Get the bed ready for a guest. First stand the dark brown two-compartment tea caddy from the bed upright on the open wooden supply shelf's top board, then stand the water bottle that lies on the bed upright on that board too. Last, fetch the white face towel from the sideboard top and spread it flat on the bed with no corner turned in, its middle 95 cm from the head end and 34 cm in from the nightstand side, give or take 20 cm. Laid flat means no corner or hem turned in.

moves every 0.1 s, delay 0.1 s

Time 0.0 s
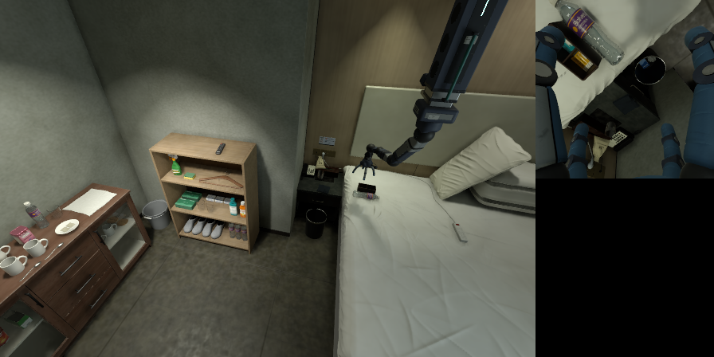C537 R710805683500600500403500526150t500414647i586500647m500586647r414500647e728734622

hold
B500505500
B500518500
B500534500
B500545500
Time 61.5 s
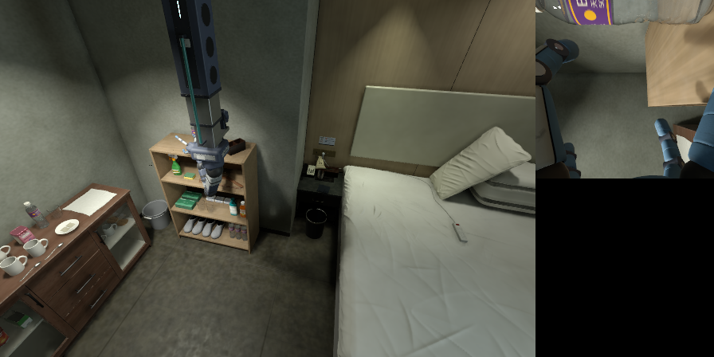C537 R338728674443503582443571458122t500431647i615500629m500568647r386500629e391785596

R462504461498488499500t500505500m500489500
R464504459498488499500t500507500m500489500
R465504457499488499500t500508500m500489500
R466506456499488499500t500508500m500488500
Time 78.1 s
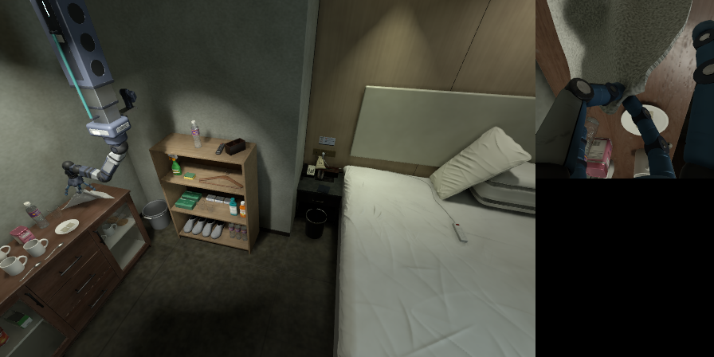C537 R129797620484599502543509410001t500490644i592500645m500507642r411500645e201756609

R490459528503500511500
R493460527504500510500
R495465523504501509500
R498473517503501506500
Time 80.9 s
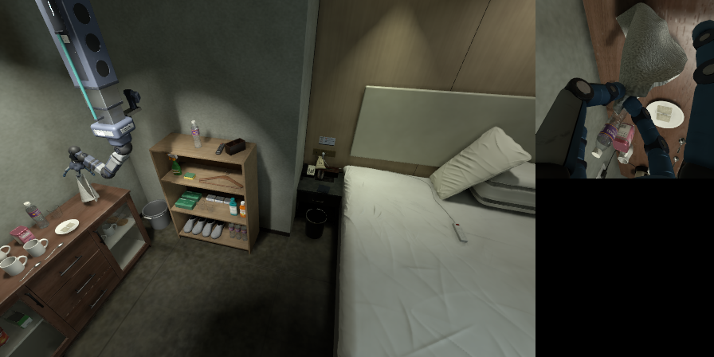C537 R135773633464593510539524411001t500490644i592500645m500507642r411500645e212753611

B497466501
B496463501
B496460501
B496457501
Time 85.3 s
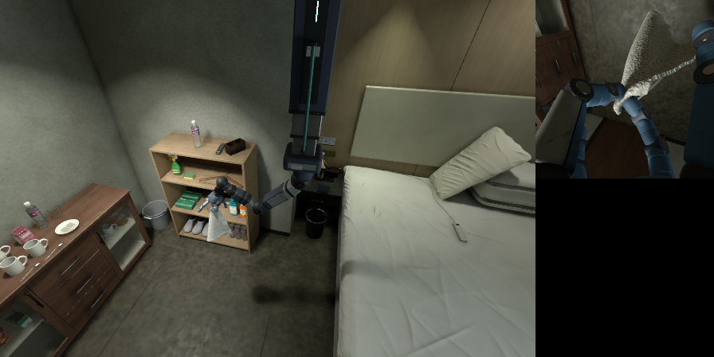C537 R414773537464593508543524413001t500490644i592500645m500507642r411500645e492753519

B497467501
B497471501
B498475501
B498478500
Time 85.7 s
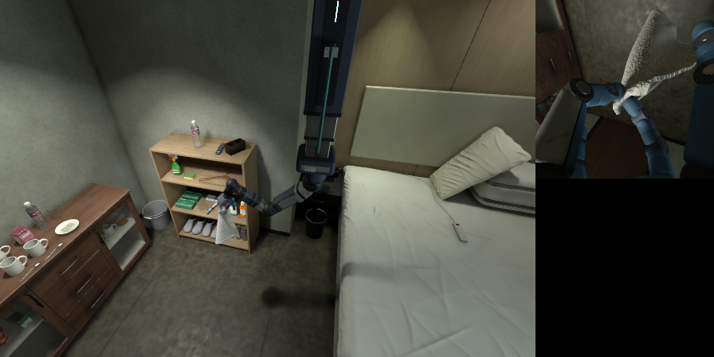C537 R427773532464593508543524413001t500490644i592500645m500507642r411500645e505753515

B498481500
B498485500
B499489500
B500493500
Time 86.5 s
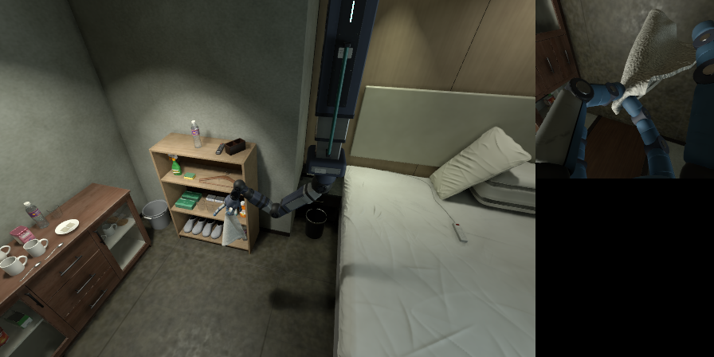C537 R436773530464593508543524413001t500490644i592500645m500507642r411500645e512753513

hold
hold
hold
hold
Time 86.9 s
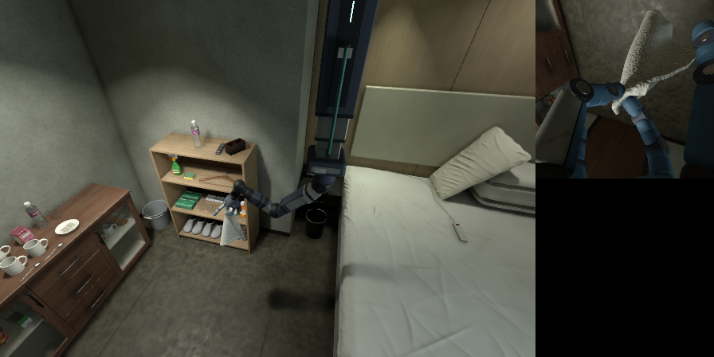C537 R436773530464593508543524413001t500490644i592500645m500507642r411500645e512753513

hold
hold
hold
hold
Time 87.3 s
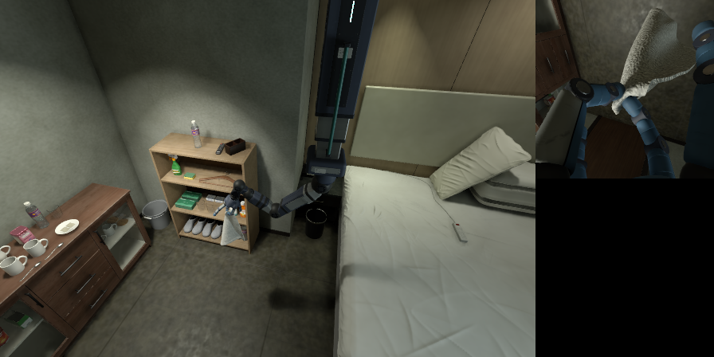C537 R436773530464593508543524413001t500490644i592500645m500507642r411500645e512753513

hold
hold
hold
hold
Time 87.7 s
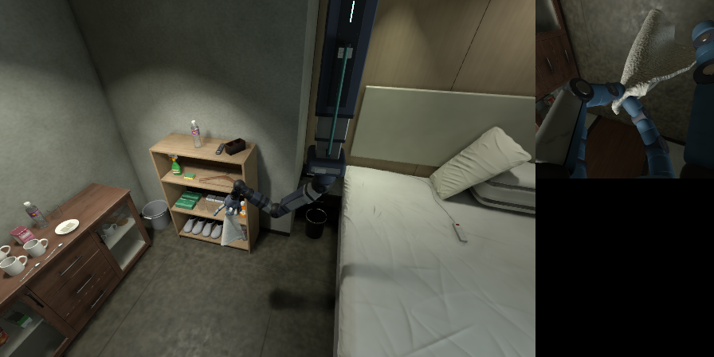C537 R436773530464593508543524413001t500490644i592500645m500507642r411500645e512753513

hold
hold
hold
hold
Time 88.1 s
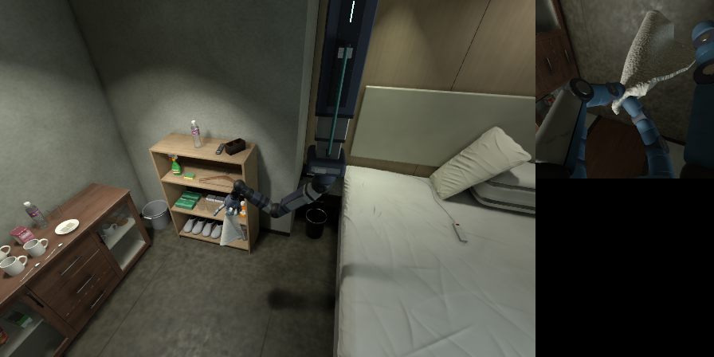C537 R436773530464593508543524413001t500490644i592500645m500507642r411500645e512753513

hold
hold
hold
hold
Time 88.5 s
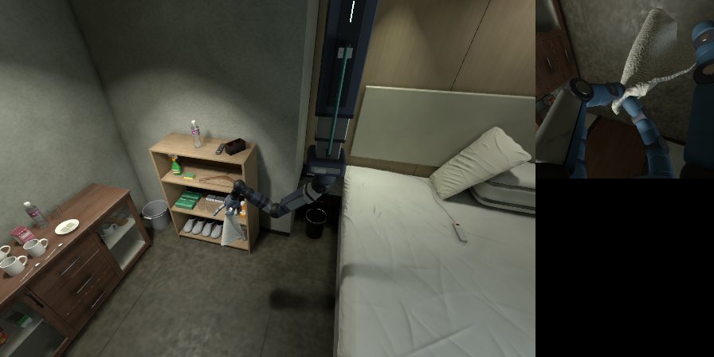C537 R436773530464593508543524413001t500490644i592500645m500507642r411500645e512753513

hold
hold
hold
hold
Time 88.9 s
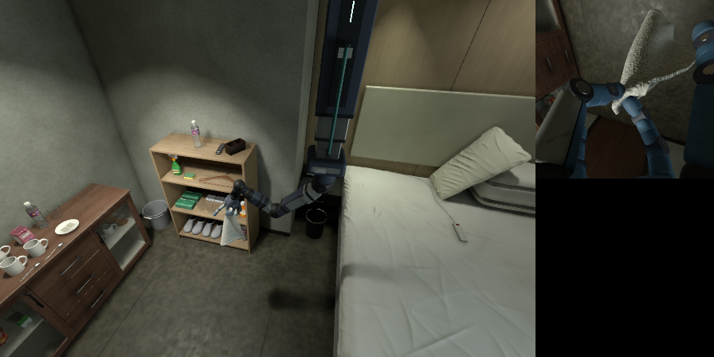C537 R436773530464593508543524413001t500490644i592500645m500507642r411500645e512753513

hold
hold
hold
hold
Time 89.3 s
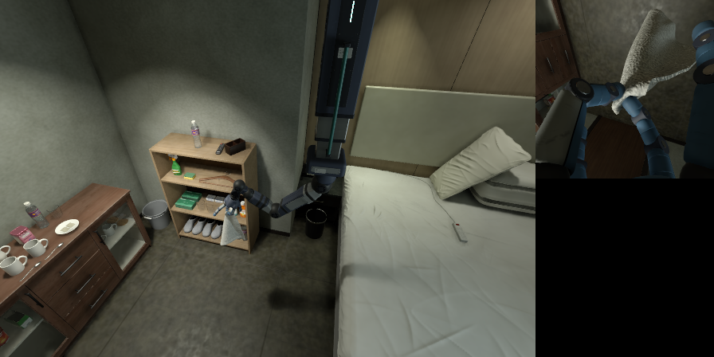C537 R436773530464593508543524413001t500490644i592500645m500507642r411500645e512753513

hold
hold
hold
hold
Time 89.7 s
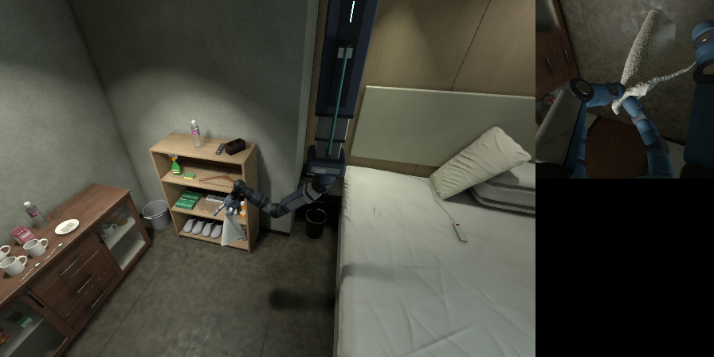C537 R436773530464593508543524413001t500490644i592500645m500507642r411500645e512753513

hold
hold
hold
hold
R504505509499503499500
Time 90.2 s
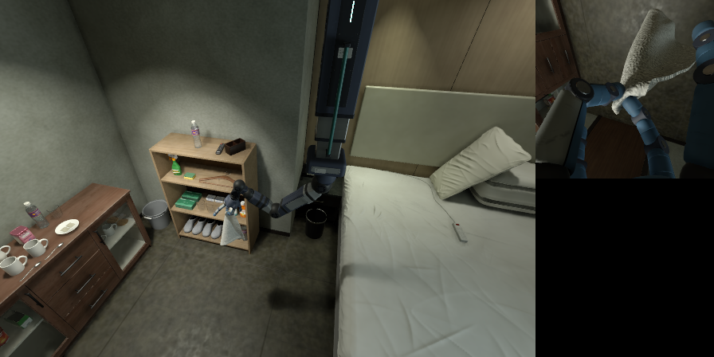C537 R436773530464593508543524413001t500490644i592500645m500507642r411500645e512753513

R509511520499506498500
R515516531499510497500
R519520537498512497500
R523523541497514496500
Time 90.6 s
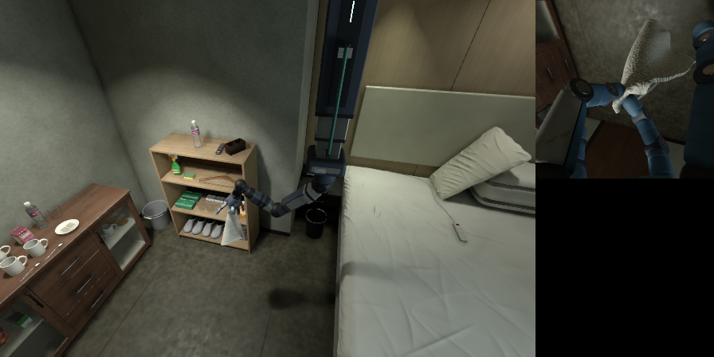C537 R441778540468594510534521408001t500490644i592500645m500507642r411500645e516755518

R526524541497515496500
R528523539497515496500
R531524537497514496500
R532524536498515496500
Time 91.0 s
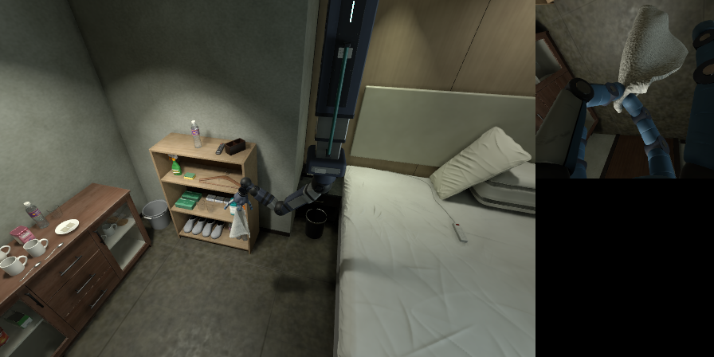C537 R453789558476596511514515402001t500490644i592500645m501507642r411500645e523758524

R534524535498515496500
R536524532497515496500
R537523530496515496500
R539523528497515496500
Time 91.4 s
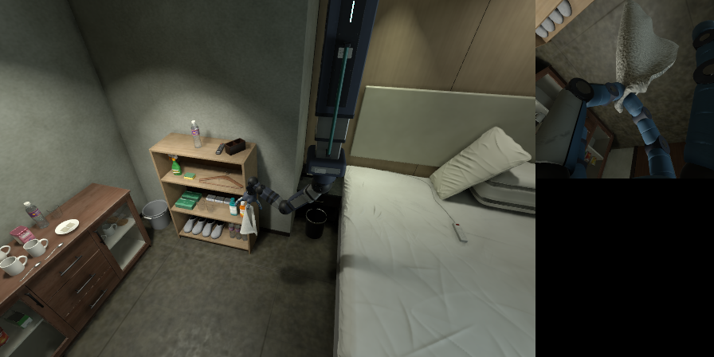C537 R468800572484598511492510401001t500490644i592500645m501507642r411500645e530761529

R540524527497516497500
R542524524497516497500
R543523522497515497500
R544524520497516497500
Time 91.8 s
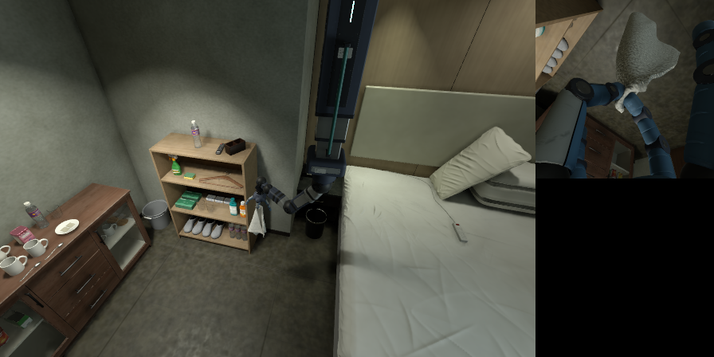C537 R487810584491599508469505405001t500490644i592500645m502507642r411500645e539764532

R545523518497516497500
R546523516498516498500
R547523514498516498500
R548523510498517498500
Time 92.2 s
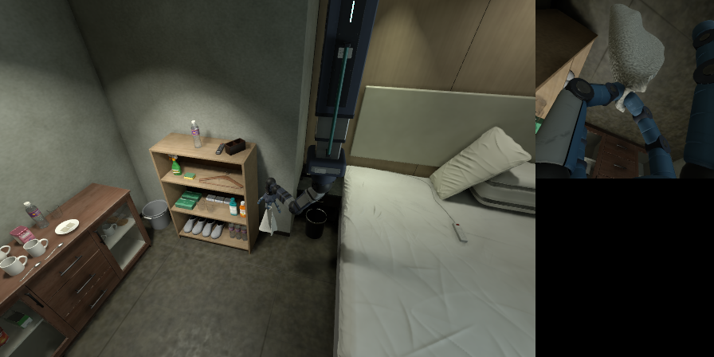C537 R507821591496600505447502415001t500490644i592500645m503507642r411500645e548767533

R547523508498517498500
R548524505498517499500
R549523503498517499500
R549522500499517499500
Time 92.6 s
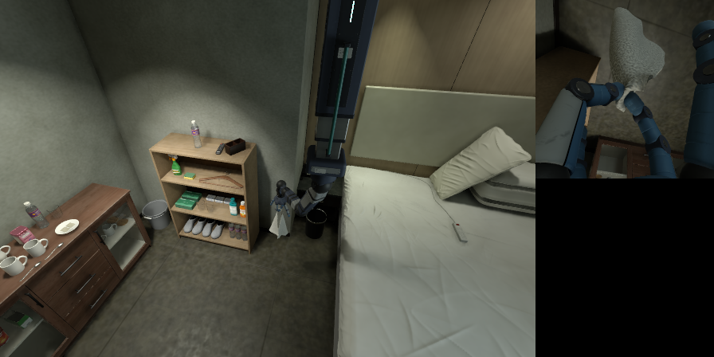C537 R528831594498600502427500432001t500490644i592500645m503506642r411500645e557770531

R549523497499517499500
R548523493499518499500
R548522491499518499500
R547522488499518500500
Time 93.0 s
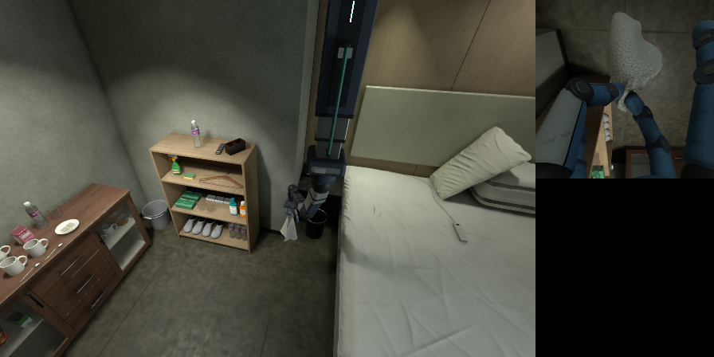C537 R550841592500600500411500454000t500490644i592500645m504506641r411500645e565772526

R547522485500519500500
R546522481500520500500
R544522478500519500500
R541521474500519499500
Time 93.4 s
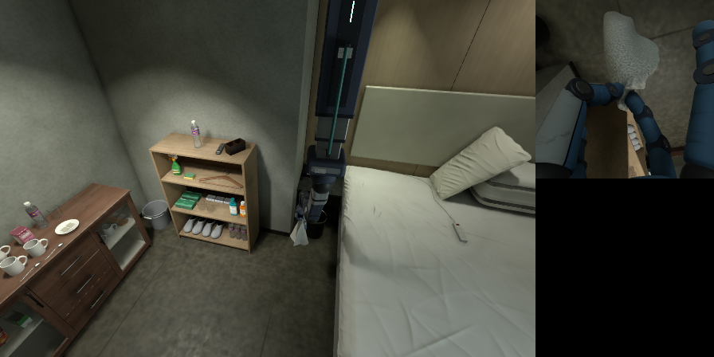C537 R571852584499600499402499482000t500490644i592500645m504506641r411500645e571775518

R540521471500520499500
R537521468501521499500
R535521465501522499500
R530521460500522499500
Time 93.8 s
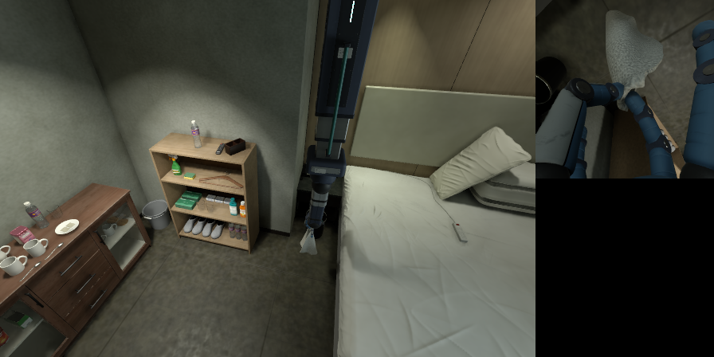C537 R588861571500600500401499513000t500490644i592500645m505506641r411500645e572776508

R526520459500521499500
R521519458500521499500
R517517460500520499500
R511513467500517499500
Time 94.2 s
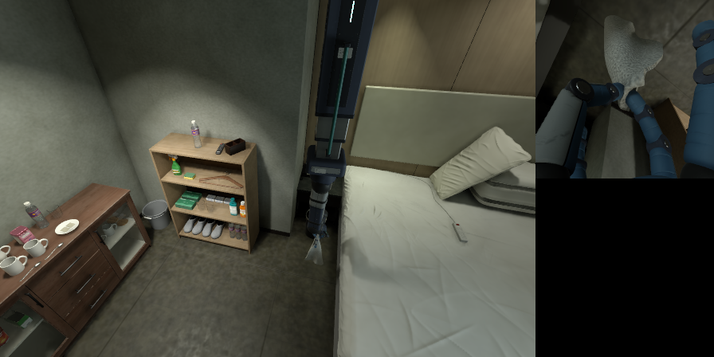C537 R598870553500600500410500544000t500490644i592500645m506506641r411500645e569777499

R506509477499512499500
R502505488499506500500
hold
R500500500500500499500
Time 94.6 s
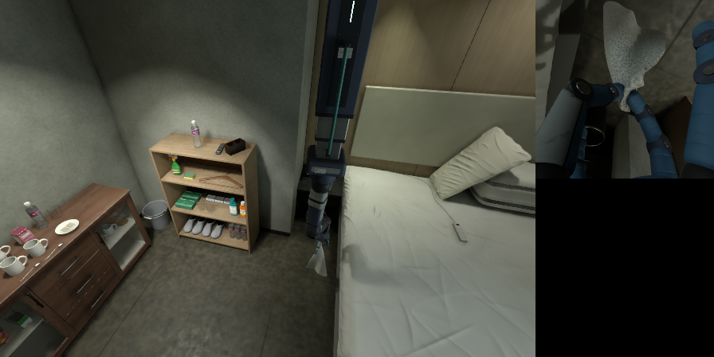C537 R601873544500600500418500557000t500490643i592500645m506506641r411500645e568777497

hold
hold
hold
hold
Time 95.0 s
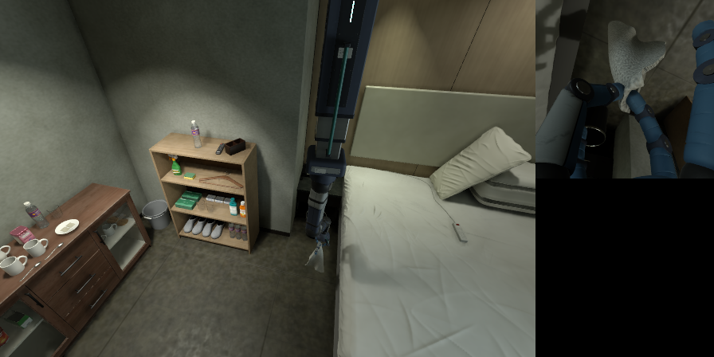C537 R601873544500600500418501557000t500490643i592500645m506506641r411500645e568777497

hold
R501499501
hold
hold
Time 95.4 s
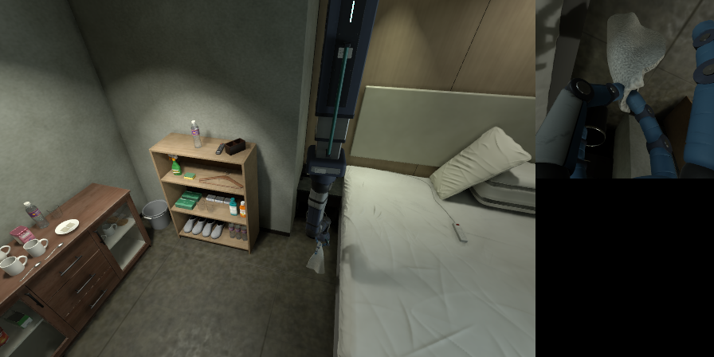C537 R601873544500600500418501557000t500490643i592500645m506506641r411500645e568777497

hold
hold
hold
hold
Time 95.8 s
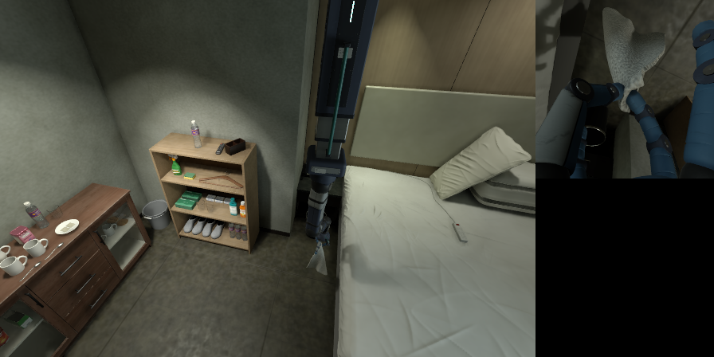C537 R601873544500600500418501557000t500490643i592500645m506506641r411500645e568777497

hold
hold
hold
hold
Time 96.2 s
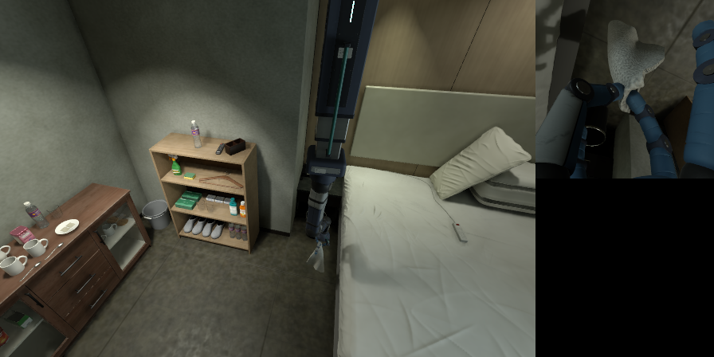C537 R601873544500600500418501557000t500490643i592500645m506506641r411500645e568777497

hold
hold
hold
hold
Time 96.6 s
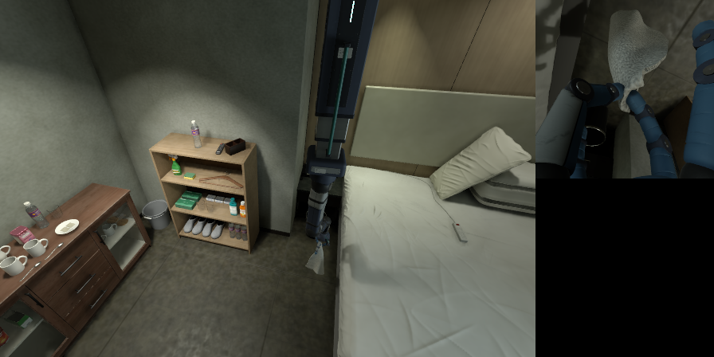C537 R601873544500600500418501557000t500490643i592500645m506506641r411500645e568777497

hold
hold
hold
hold
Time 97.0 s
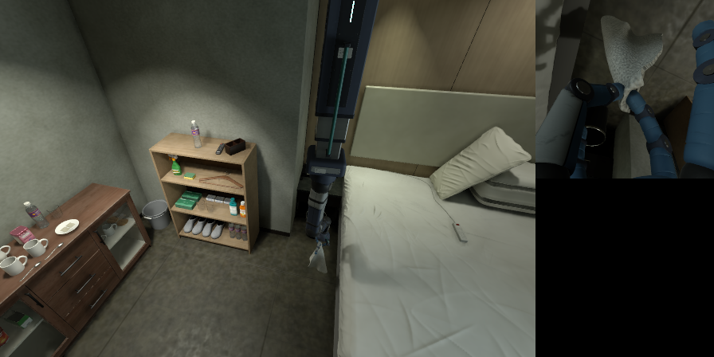C537 R601873544500600500418501557000t500490643i592500645m506506641r411500645e568777497

hold
hold
hold
hold
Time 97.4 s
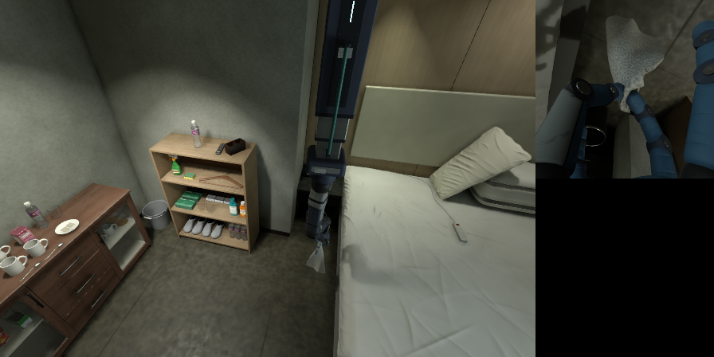C537 R601873544500600500418501557000t500490643i592500645m506506641r411500645e568777497

hold
hold
hold
hold
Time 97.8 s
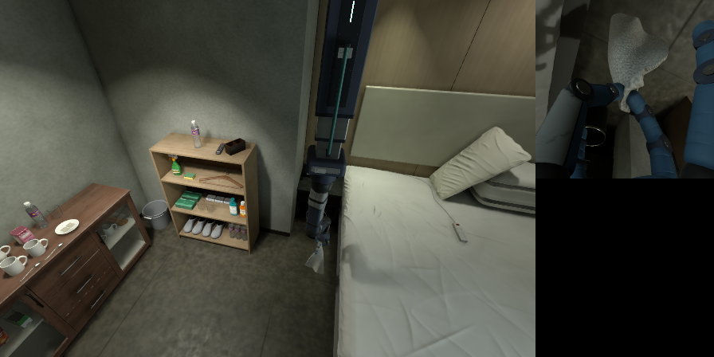C537 R601873544500600500418501557000t500490643i592500645m506506641r411500645e568777497

hold
hold
hold
hold
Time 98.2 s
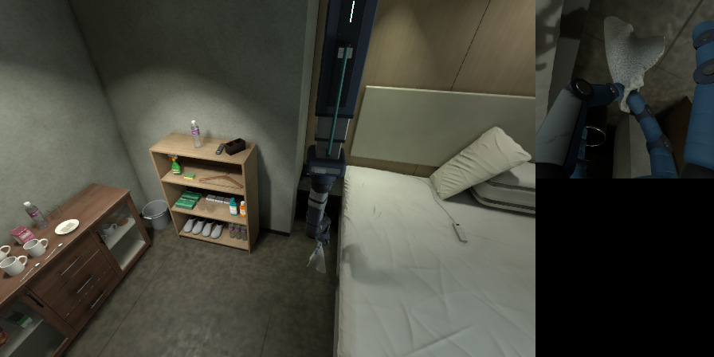C537 R601873544500600500418501557000t500490643i592500645m506506641r411500645e568777497

hold
hold
hold
hold
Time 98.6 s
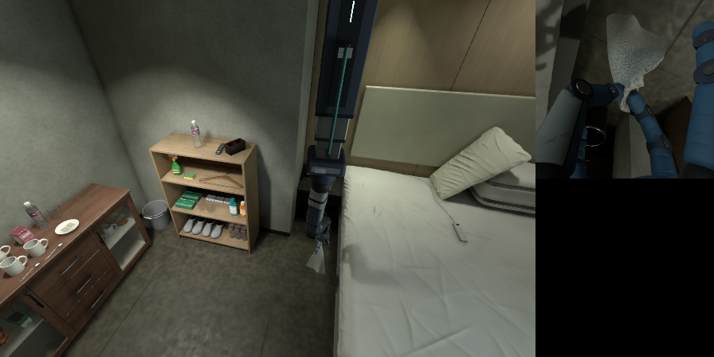C537 R601873544500600500418501557000t500490643i592500645m506506641r411500645e568777497

hold
hold
hold
hold
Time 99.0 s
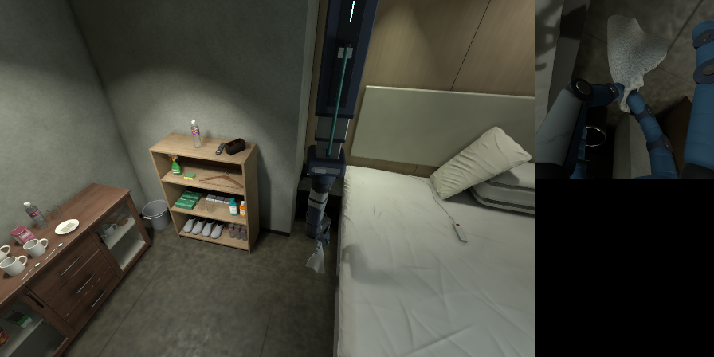C537 R601873544500600500418501557000t500490643i592500645m506506641r411500645e568777497

hold
hold
hold
hold
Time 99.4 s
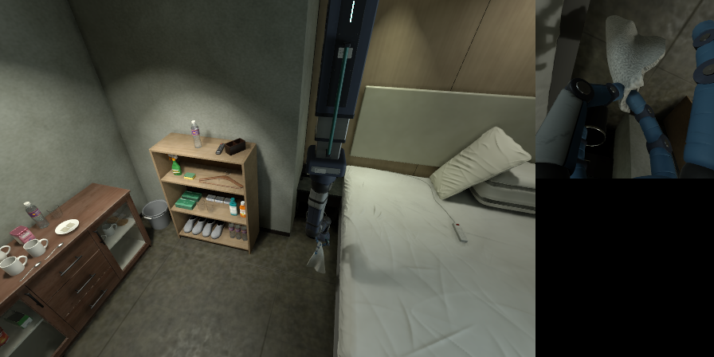C537 R601873544500600500418501557000t500490643i592500645m506506641r411500645e568777497

hold
hold
hold
R503500499500503500500
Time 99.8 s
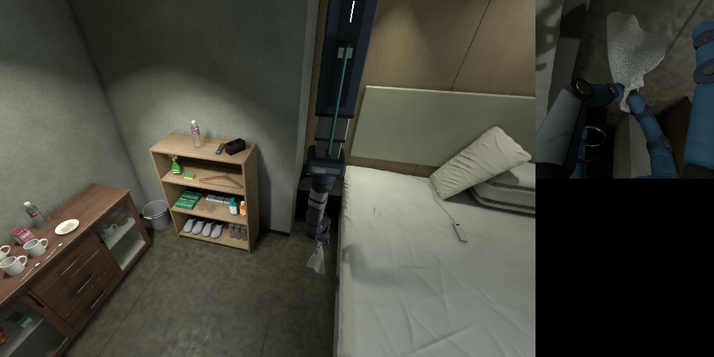C537 R601873544500600500418501557000t500490643i592500645m506506641r411500645e568777497

R507500498500507500500
R512500496500511500500
R515500495500514500500
R517500493500516500500
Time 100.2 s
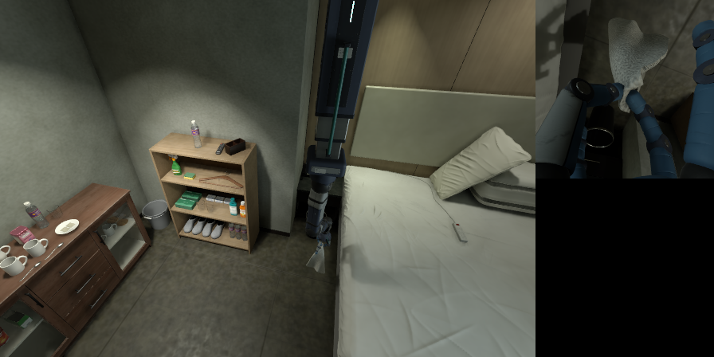C537 R605873543500600500426500567000t500490643i592500645m507505641r411500645e568777498

R517500492500517500500
R517500492500517500500
R516499493500516500500
R512499494499512499500
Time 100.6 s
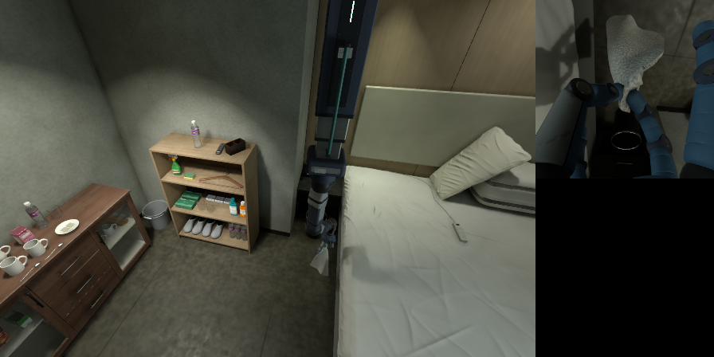C537 R612873540500600500445500584000t500491643i592500645m507505641r411500645e570777500

R507500495499508499500
R503500497500504500500
R502500499
hold
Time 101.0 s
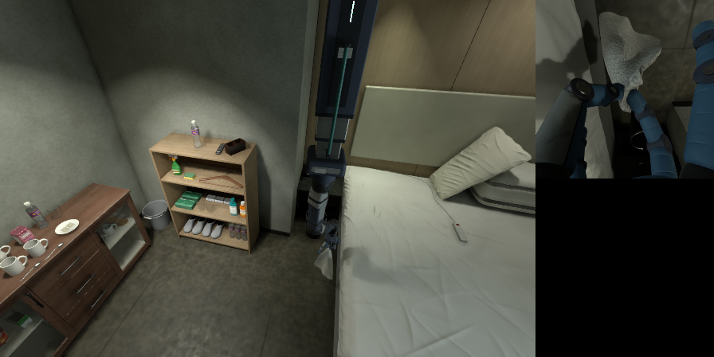C537 R615873538500600500454500589000t500491643i592500645m507505641r411500645e571777501

hold
hold
hold
hold
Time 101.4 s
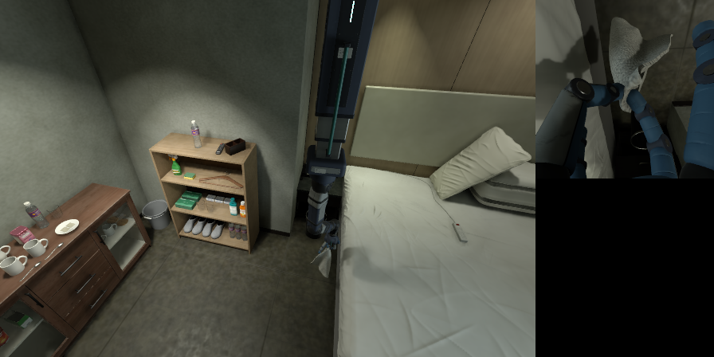C537 R615873538500600500454500589000t500491643i592500645m507505641r411500645e571777501

hold
hold
B500499500
B500496500
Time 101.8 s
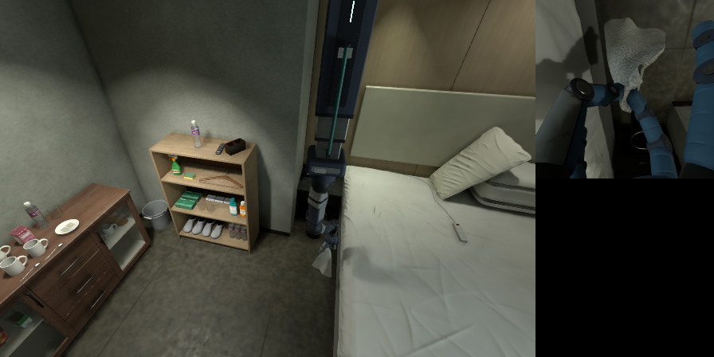C537 R615873538500600500454500589000t500491643i592500645m507505641r411500645e571777501

B499491500
B498484500
B497477500
B496470500
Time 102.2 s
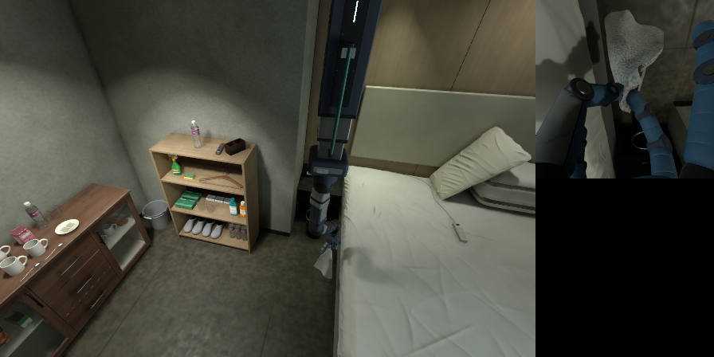C537 R620873536500600500454500589000t500491643i592500645m507505641r411500645e577777499

B496464500
B495458500
B494453500
B494448500
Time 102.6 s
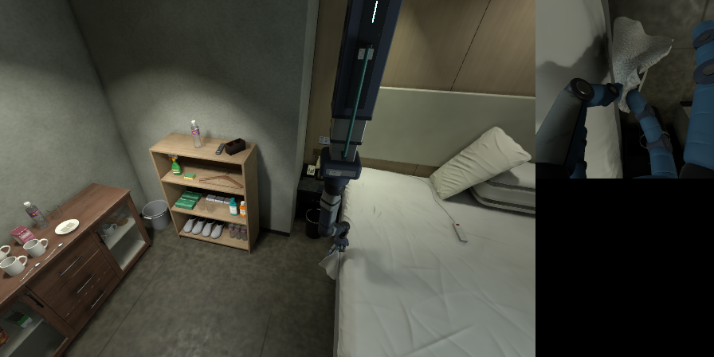C537 R636873532500600500454500589000t500491643i592500645m507505641r411500645e594777493

B494444500
B493440501
B492437501
B492434500
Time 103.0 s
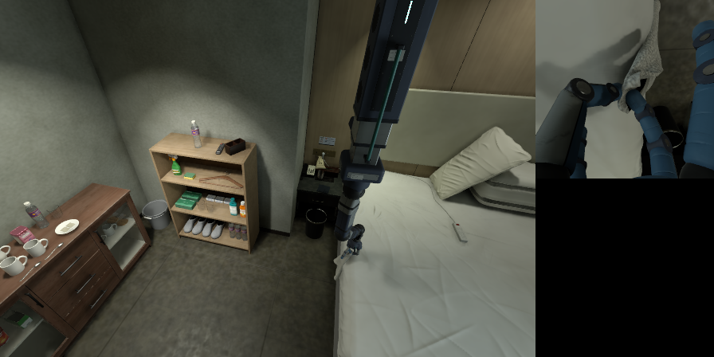C537 R660873524500600500454500589000t500491643i592500645m507505641r411500645e620777485

B492432500
B492430500
B492429500
B491429500
